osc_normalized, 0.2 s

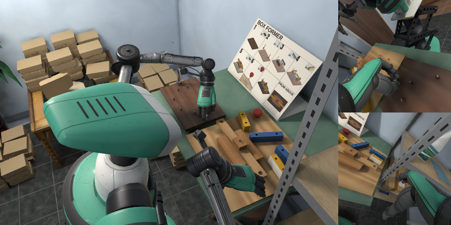R 380 -104 1005, 0 0 -100, 100 0 0, 96, tips 15 -12 123, 21 106 124, 4 106 125, -13 107 122, -28 104 102. L 414 352 849, 0 0 -100, 35 94 0, 11, tips 15 -34 124, 23 -55 123, 5 -65 125, -11 -43 56, -22 -42 51. Base. Camera 165 -477 1743, 9 70 -71, 98 -20 -8

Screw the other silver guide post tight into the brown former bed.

[0.000, 0.000, 0.000, 0.000, 0.000, 0.000, -1.00, 0.000, 0.000, 0.000, 0.000, 0.000, 0.000, 0.000, 0.000, 0.000, 0.000, 0.000, 0.000, 0.000, 0.000, 0.000, 0.014, 0.015, -0.001, -0.010, 0.000, -0.695, 1.00, 0.000, 0.000, 0.000, 0.000, 0.000, 0.000, 0.006, -0.013, 0.007, 0.000, 0.000, 0.000, 0.000, 0.000, 0.000, 0.000, 0.000, 0.000]
